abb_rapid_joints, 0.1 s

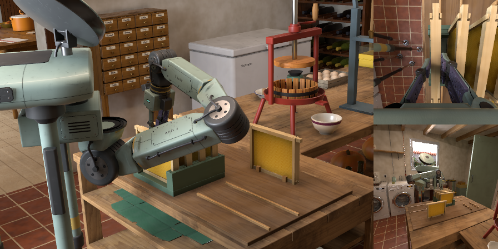R joints 28 107 -55 132 -51 87 -5, 391 250 1019, -13 23 -97, 87 49 0, 21. Torso joints 615. Base. Camera 243 -1408 1583, 14 94 -31, 99 -16 -5
MoveAbsJ [28.4,107.3,-54.6,132.5,-51.2,86.9,-5.5], vmax, fine, tool0;
g_MoveTo 21.1;
Set_torso [615.4];
Set_base [0.0,0.0,0.0];

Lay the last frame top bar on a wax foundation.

MoveAbsJ [28.2,107.7,-54.7,132.5,-51.4,86.9,-5.3], vmax, fine, tool0;
g_MoveTo 35.3;
